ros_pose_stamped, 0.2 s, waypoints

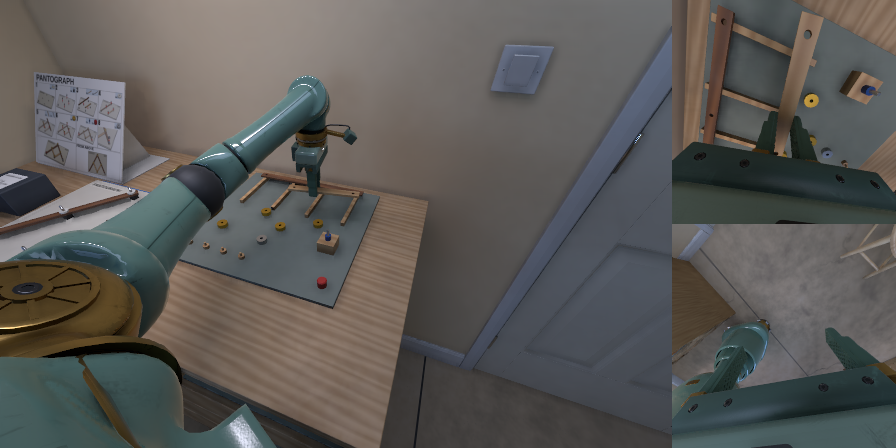R 381 -469 1098, 0 0 -100, 0 -100 0, 110. L 551 502 940, 0 0 -100, -85 -53 0, 19. Base. Camera 159 59 1309, 56 53 -63, 69 -73 0
right_pose: {position: {x: 0.3805, y: -0.4693, z: 1.0981}, orientation: {x: 1.000, y: 0.000, z: 0.000, w: 0.000}}
right_gripper: {position: 0.1100}
left_pose: {position: {x: 0.5507, y: 0.5018, z: 0.9404}, orientation: {x: -0.875, y: 0.484, z: 0.001, w: 0.001}}
left_gripper: {position: 0.0188}
base: {forward: 0.0000, left: 0.0000, turn_left: 0.000}

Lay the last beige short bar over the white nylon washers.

right_pose: {position: {x: 0.3806, y: -0.4692, z: 1.0981}, orientation: {x: 1.000, y: 0.000, z: 0.000, w: 0.000}}
left_pose: {position: {x: 0.5396, y: 0.5170, z: 0.9468}, orientation: {x: -0.912, y: 0.410, z: 0.001, w: 0.001}}
left_gripper: {position: 0.0003}
base: {forward: 0.0000, left: -0.0002, turn_left: 0.000}
